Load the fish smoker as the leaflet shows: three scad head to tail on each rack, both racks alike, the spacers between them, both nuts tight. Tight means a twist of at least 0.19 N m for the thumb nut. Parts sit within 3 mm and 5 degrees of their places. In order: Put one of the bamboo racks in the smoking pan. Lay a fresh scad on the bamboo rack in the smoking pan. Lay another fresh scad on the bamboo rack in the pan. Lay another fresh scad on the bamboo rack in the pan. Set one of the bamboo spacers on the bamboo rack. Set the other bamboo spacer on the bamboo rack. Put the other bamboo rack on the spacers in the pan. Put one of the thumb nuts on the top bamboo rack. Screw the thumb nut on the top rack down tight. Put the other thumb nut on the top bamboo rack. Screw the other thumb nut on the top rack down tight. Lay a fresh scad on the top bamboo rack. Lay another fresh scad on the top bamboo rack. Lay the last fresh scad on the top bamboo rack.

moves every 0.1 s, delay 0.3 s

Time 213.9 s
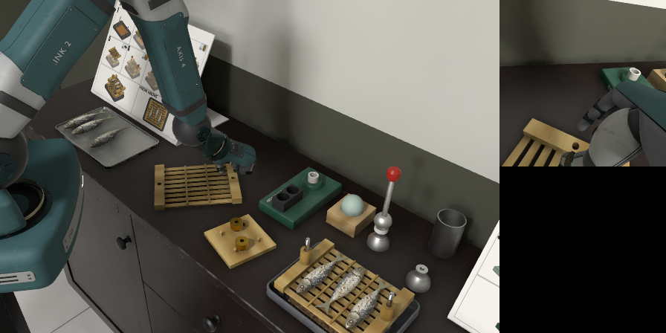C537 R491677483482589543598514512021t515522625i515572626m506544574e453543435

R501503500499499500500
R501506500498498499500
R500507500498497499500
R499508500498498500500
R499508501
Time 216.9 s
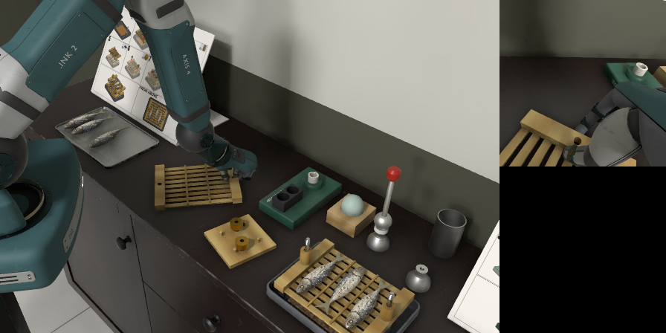C537 R491680483481590540598514515008t515530624i515562625m506544566e454546437

R499492500t502517495i503483494
R499495500t502521493i503480492
Rt503524492i504477491
Rt504526490i505475489
Rt504529488i505473488
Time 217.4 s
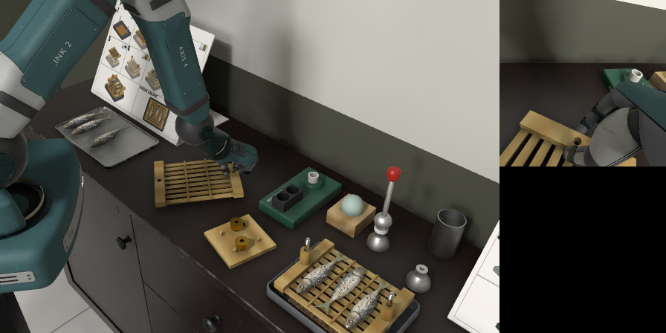C537 R491676483481590540598514515008t515530624i515562625m506545563e452543435

R500498500t505531487i506472487
R501492498
R502484496499501501500
R503480495499502502500
R504479495
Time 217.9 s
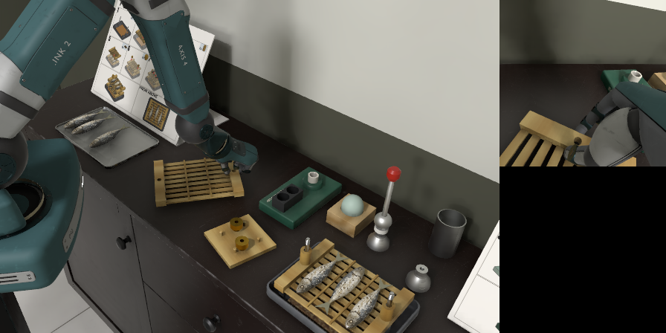C537 R491675482481590540598514515008t515531624i515561625m506545563e452542434

R506481493500503501500
R508483489500504501500
R510485485499504501500
R512487481499505501500
R514488480500506500500
